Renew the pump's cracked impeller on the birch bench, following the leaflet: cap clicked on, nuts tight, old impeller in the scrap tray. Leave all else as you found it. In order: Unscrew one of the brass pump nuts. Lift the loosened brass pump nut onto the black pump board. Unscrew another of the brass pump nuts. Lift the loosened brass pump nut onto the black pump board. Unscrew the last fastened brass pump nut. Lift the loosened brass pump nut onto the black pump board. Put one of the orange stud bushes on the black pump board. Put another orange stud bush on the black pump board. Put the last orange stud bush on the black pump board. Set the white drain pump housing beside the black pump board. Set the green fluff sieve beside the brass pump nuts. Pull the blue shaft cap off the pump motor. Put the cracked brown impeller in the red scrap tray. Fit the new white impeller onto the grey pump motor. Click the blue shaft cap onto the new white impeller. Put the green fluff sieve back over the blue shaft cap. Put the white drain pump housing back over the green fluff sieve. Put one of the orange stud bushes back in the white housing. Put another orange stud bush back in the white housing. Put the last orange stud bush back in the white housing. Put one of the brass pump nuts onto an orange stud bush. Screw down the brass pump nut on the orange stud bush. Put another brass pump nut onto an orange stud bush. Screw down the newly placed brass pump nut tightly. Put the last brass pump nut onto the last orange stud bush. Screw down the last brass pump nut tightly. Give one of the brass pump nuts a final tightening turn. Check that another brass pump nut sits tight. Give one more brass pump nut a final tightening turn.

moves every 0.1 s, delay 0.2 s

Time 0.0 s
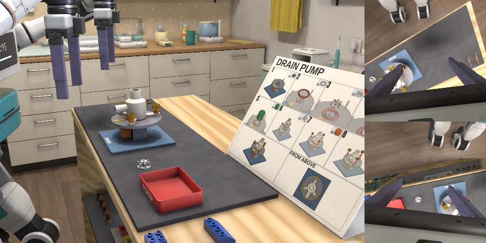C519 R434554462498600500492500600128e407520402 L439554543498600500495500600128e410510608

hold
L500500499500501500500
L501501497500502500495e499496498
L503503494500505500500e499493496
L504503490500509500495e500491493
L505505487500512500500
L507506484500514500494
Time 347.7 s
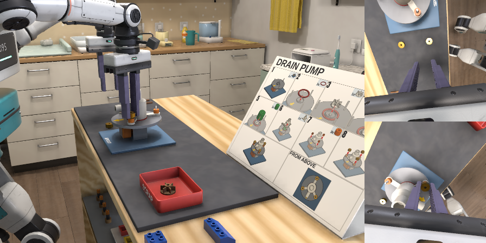C519 R467580494501600499433500426023e418503435 L443575548501600498408500460034e403504614

R500500500500547500500e495488506
R500500500500543500500
R500500500500526500500
R500500500500509500500
hold
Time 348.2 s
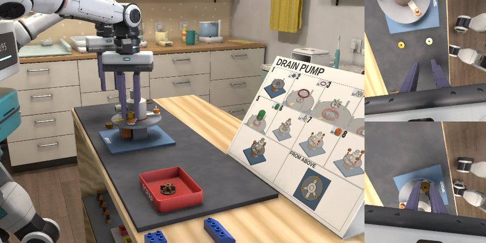C519 R467580492500600498400500502023e416498438 L443575548501600498408500460034e403504614

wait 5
R500501500
hold
hold
R500501500500512500500
R500501500500523500500
R500501500500520500500
R500501500500513500500
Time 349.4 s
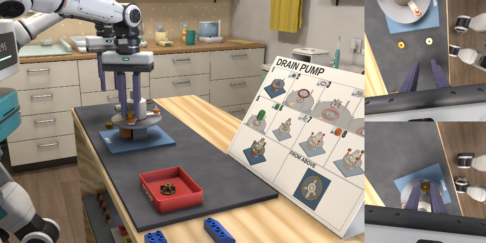C519 R466580492500600498401500512023e416497438 L443575548501600498408500460034e403504614

hold
hold
R500501500500500500500
hold
R500501500500500500515
R500501500500500500507
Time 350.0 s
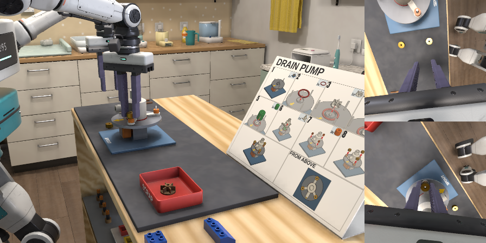C519 R466580492499600499406500534023e415496439 L443575548501600498408500460034e403504614

hold
hold
hold
hold
R500499500500499500500
R500499500500496500500
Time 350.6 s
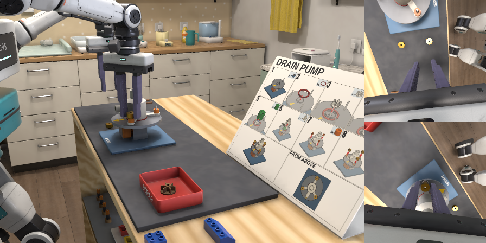C519 R466580492499600499406500534030e415496439 L443575548501600498408500460034e403504614

R500500500500491500500
R500501500500482500500
R500500500500473500500
R500500500500465500500
R500500500500458500500
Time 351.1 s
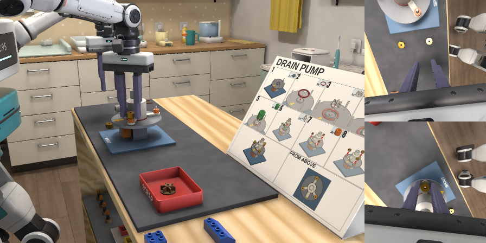C519 R466580492500600498402500519030e416497439 L443575548501600498408500460034e403504614

R500500500500454500500
R500501500500452500500
R501500500500452500500
R500500500500452500500
R500500500501452500500e502506496
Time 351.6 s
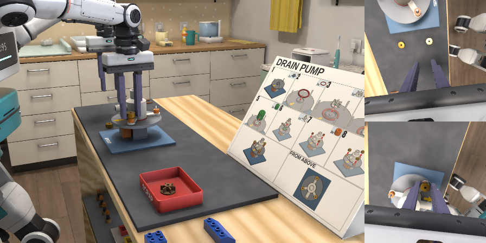C519 R467580493501600499419500442030e418502436 L443575548501600498408500460034e403504614

R500500500500452500500
R500500500500452500500
R500500500500452500500
R500500500500452500500
R500501500500452500500
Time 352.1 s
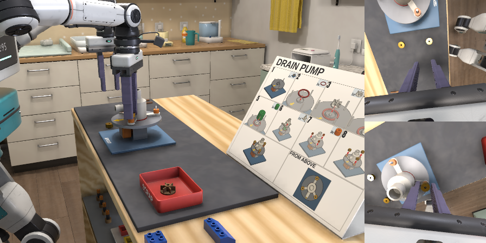C519 R466580495501600500498500400030e420507434 L443575548501600498408500460034e403504614

R500500500500452500500
R500500500501452500500e501504498
R500500500500452500500
R499499500500452500500
R499500500500452500500
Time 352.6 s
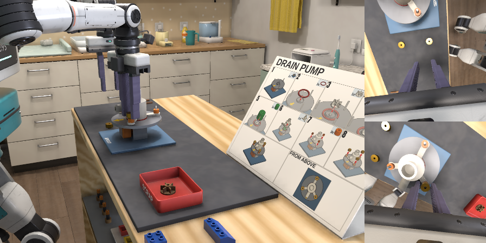C519 R465580495501600501579500438030e421511432 L443575548501600498408500460034e403504614

R500500500500452500500
R500500500500452500500
R501500500500452500500
R500501500500452500500e501504500
R500501500500452500500
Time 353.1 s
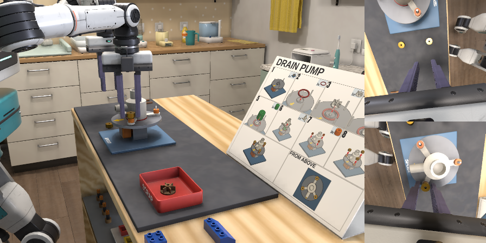C519 R463580494500600501597500526030e422515431 L443575548501600498408500460034e403504614

R500500500500452500500
R500500500500452500500
R500500500500452500500
R500500500499452500500
R500500500499453500500e501501501
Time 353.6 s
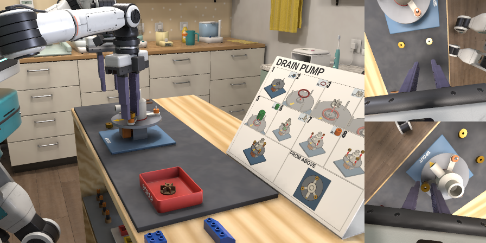C519 R463580492499600501537500593030e423518431 L443575548501600498408500460034e403504614

R500500500500455500500
R500500500500462500500
R500500500500470500500
R500500500500479500500
R500500500500487500500
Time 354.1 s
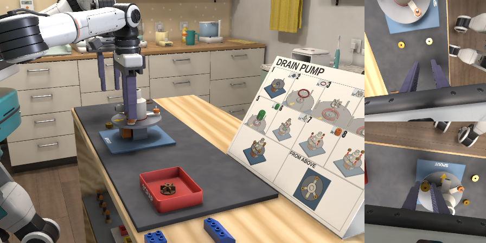C519 R465580491499600499454500589030e423520431 L443575548501600498408500460034e403504614

R500500500500494500500
hold
hold
R500500500500500500470
hold
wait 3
